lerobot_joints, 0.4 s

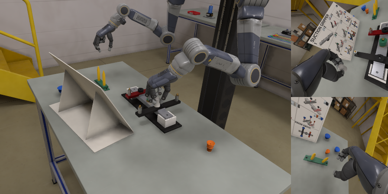R joints 92 20 -64 108 24 -78 -6, 424 -404 193, 0 0 -100, 97 -25 0, 39, tips 15 19 125, 23 73 126, 6 74 125, -10 41 66, -22 39 60. L joints 51 21 -52 99 37 -80 -32, 479 181 177, 0 1 -100, -77 63 0, 12, tips 15 -31 124, 24 -61 126, 6 -55 125, -10 -42 56, -22 -41 51. Torso joints 770. Base. Camera 962 792 635, -50 -71 -50, -83 55 5
{"right_j1.pos": 92.1, "right_j2.pos": 20.1, "right_j3.pos": -64.3, "right_j4.pos": 107.5, "right_j5.pos": 23.7, "right_j6.pos": -78.3, "right_j7.pos": -5.5, "right_grip.pos": 41, "right_thumb_x.pos": 15.1, "right_thumb_y.pos": 19.4, "right_thumb_z.pos": 124.6, "right_index_x.pos": 23.3, "right_index_y.pos": 73.5, "right_index_z.pos": 125.7, "right_middle_x.pos": 5.9, "right_middle_y.pos": 73.8, "right_middle_z.pos": 125.0, "right_ring_x.pos": -10.1, "right_ring_y.pos": 40.7, "right_ring_z.pos": 65.6, "right_little_x.pos": -21.5, "right_little_y.pos": 38.8, "right_little_z.pos": 60.0, "left_j1.pos": 51.4, "left_j2.pos": 21.2, "left_j3.pos": -52.2, "left_j4.pos": 99.4, "left_j5.pos": 37.3, "left_j6.pos": -80.1, "left_j7.pos": -31.6, "left_grip.pos": 12, "left_thumb_x.pos": 14.7, "left_thumb_y.pos": -31.2, "left_thumb_z.pos": 123.7, "left_index_x.pos": 23.8, "left_index_y.pos": -60.5, "left_index_z.pos": 125.7, "left_middle_x.pos": 5.8, "left_middle_y.pos": -55.0, "left_middle_z.pos": 124.7, "left_ring_x.pos": -9.6, "left_ring_y.pos": -41.7, "left_ring_z.pos": 56.1, "left_little_x.pos": -21.7, "left_little_y.pos": -41.5, "left_little_z.pos": 51.0, "t1.pos": 770.1, "forward.pos": 0.0, "left.pos": 0.0, "turn_left.pos": 0.0}

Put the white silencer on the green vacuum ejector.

{"right_j1.pos": 92.1, "right_j2.pos": 20.1, "right_j3.pos": -64.3, "right_j4.pos": 107.5, "right_j5.pos": 23.7, "right_j6.pos": -78.3, "right_j7.pos": -5.5, "right_grip.pos": 41, "right_thumb_x.pos": 15.4, "right_thumb_y.pos": 19.0, "right_thumb_z.pos": 124.3, "right_index_x.pos": 23.4, "right_index_y.pos": 73.4, "right_index_z.pos": 125.8, "right_middle_x.pos": 5.9, "right_middle_y.pos": 74.3, "right_middle_z.pos": 125.1, "right_ring_x.pos": -10.1, "right_ring_y.pos": 40.7, "right_ring_z.pos": 64.8, "right_little_x.pos": -21.3, "right_little_y.pos": 38.8, "right_little_z.pos": 60.1, "left_j1.pos": 46.3, "left_j2.pos": 16.1, "left_j3.pos": -57.2, "left_j4.pos": 105.9, "left_j5.pos": 36.1, "left_j6.pos": -83.5, "left_j7.pos": -33.5, "left_grip.pos": 0, "left_thumb_x.pos": 15.6, "left_thumb_y.pos": -44.2, "left_thumb_z.pos": 120.7, "left_index_x.pos": 21.8, "left_index_y.pos": -50.5, "left_index_z.pos": 122.6, "left_middle_x.pos": 5.8, "left_middle_y.pos": -50.0, "left_middle_z.pos": 122.7, "left_ring_x.pos": -10.1, "left_ring_y.pos": -42.6, "left_ring_z.pos": 55.6, "left_little_x.pos": -21.3, "left_little_y.pos": -41.3, "left_little_z.pos": 51.2, "t1.pos": 770.1, "forward.pos": 0.0, "left.pos": -0.1, "turn_left.pos": 0.0}
